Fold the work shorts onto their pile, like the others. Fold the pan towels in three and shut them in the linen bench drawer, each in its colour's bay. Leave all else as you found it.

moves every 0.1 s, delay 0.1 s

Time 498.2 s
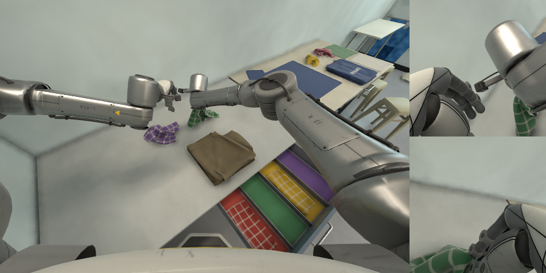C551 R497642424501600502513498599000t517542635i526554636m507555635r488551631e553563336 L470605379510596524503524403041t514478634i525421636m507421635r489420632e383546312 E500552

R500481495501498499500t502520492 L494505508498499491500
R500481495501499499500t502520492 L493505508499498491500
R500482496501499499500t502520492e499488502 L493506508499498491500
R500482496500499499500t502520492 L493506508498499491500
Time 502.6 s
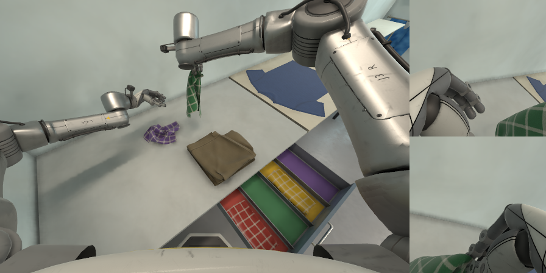C551 R492588416513599510498490599000t517542635i526554636m507554635r488551631e561524336 L450626408583554517526490404041t514478634i525421636m507421635r489420632e376573298 E500552

Rt502520492 L503499499
Rt502520492
Rt502520492
Rt502520492
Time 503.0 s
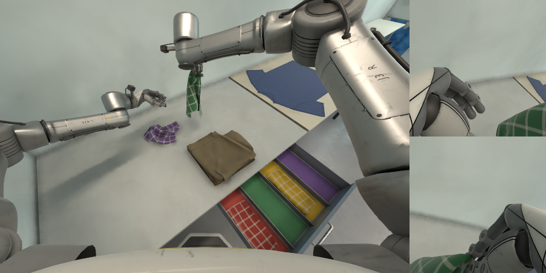C551 R492588416513599510498490599000t517542635i526554636m507554635r488551631e561524336 L450626408583554517526490404041t514478634i525421636m507421635r489420632e376573298 E500552

Rt502520492
Rt502520492
Rt502520492
Rt502520492
Rt502520492
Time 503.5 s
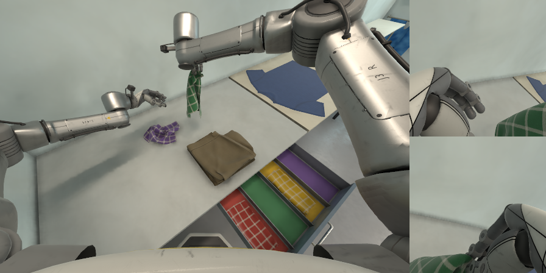C551 R492588416513599510498490599000t517542635i526554636m507554635r488551631e561524336 L450626408583554517526490404041t514478634i525421636m507421635r489420632e376573298 E500552

Rt502520492
Rt502520492
Rt502520492
Rt502520492
R501499498500499500500t502520492
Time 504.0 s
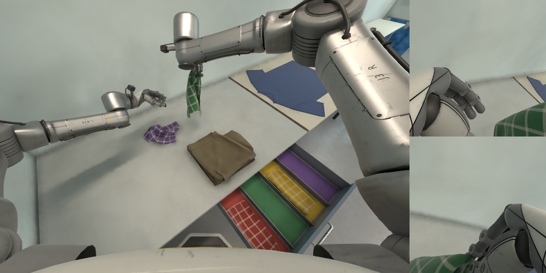C551 R492588416513599510498490599000t517542635i526554636m507554635r488551631e561524336 L450626408583554517526490404041t514478634i525421636m507421635r489420632e376573298 E500552

R501499498500499498500t502520492 L502499498500500499500
R501499497501499496500t502520492 L502500497
R500498497501499494500t502520492 L502501497
R500498496500499492500t502520492 L503502496501499500500
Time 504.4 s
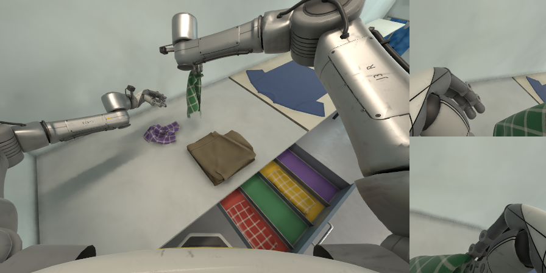C551 R492588415517598511496489599000t517542635i526554636m507554635r488551631e560524336 L450626407583553517526489404041t514478634i525421636m507421635r489420632e376574298 E500552

R500499496500499490500t502520492e480497498 L504502496
R500500495501498489500t502520492 L504503495500499499500
R499498495501498488500t502520492 L504502495
R500499495500498488500t502520492 L504502495500500499500
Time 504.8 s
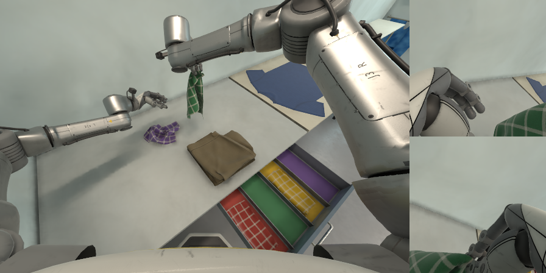C551 R492588414531594513492489599000t517542635i526554636m507555635r488551631e555522336 L451628406583552518527490404041t514478634i525421636m507421635r489420632e376578297 E500552

R500499496500498488500t502520492 L503502495501500499500
R500499496501498488500t502520492 L503503495
R499499495501498488500t502520492 L504503495500499499500
R500499494500498488500t502520492 L504502495500499499500
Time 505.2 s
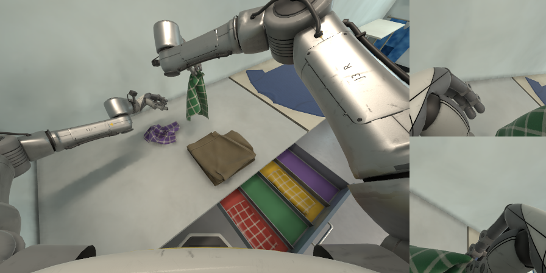C551 R492588413547587515488490599000t517542634i526554636m507555635r488551631e547522334 L452629405584551519528490404041t514478634i525421636m507421635r489420632e376581295 E500552

R500500494500498488500t502520492 L503503495
R500500495501498488500t502520492 L503502496501500499500
R500500495501498488500t502520492 L503503496
R500499496500498489500t502520492 L503503495500499499500
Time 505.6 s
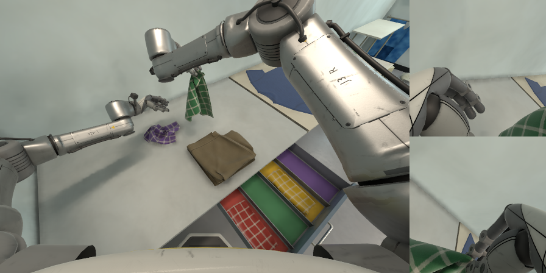C551 R492588412563576517482492598000t517542634i527554636m507555635r488551631e539523333 L453631403585550520528490405041t514478634i525421636m507421635r489420632e377585293 E500552

R501500496500498489500t502520492e481505496 L504503495500499499500
R500500495501498488500t502520492 L504503495
R500499495501498488500t502520492 L504502495501500499500
R500500495500498488500t502520492 L504503495
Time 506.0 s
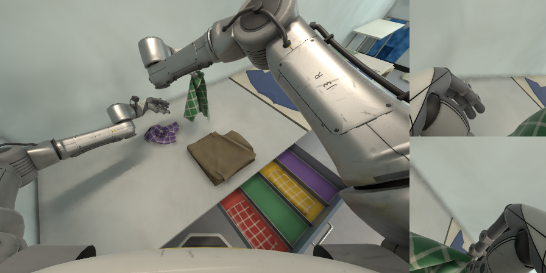C551 R492588411573565519479495598000t517542634i527554636m507555635r488551631e534524332 L454632402585549520529490405041t514478634i525421636m507421635r489420632e377588292 E500552

R500500495500498488500t502520492 L503503495500499499500
R500501495501498489500t502520492 L503502496
R501500495501498490500t502520492 L504503495
R501500496500498491500t502520492 L504502495501500499500
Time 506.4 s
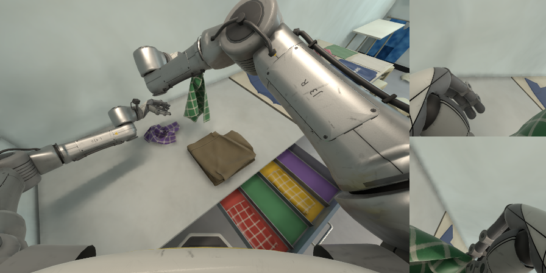C551 R492588409583552522475498597000t517542634i527554636m507555635r488551631e528527330 L455634401585548521529490405041t514478634i525421636m507421635r489420632e378592290 E500552

R501500497500499493500t502520492
R501500497500499495500t502520492 L502500498
Rt502520492
Rt502520492
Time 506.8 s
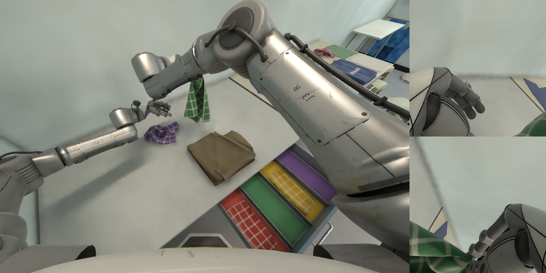C551 R492588409587544524473500596000t517542634i527554636m507555635r488551631e525528329 L456635400586547522529490405041t514478634i525421636m507421635r489420632e379594288 E500552

Rt502520492
Rt502520492
Rt502520492
Rt502520492
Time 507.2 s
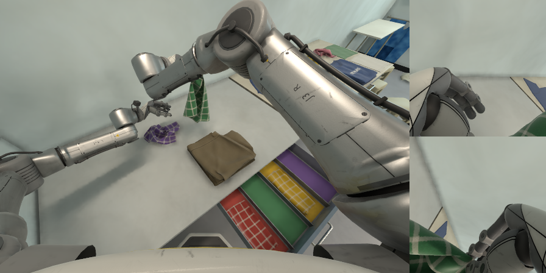C551 R492588409587544524473500596000t517542634i527554636m507555635r488551631e525528329 L456635400586547522529490405041t514478634i525421636m507421635r489420632e379594288 E500552

Rt502520492
Rt502520492
Rt502520492
Rt502520492
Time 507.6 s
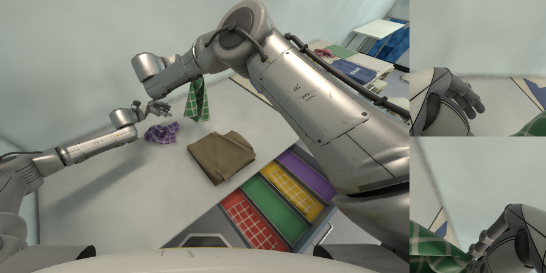C551 R492588409587544524473500596000t517542634i527554636m507555635r488551631e525528329 L456635400586547522529490405041t514478634i525421636m507421635r489420632e379594288 E500552

Rt502520492
Rt502520492
Rt502520492
Rt502520492
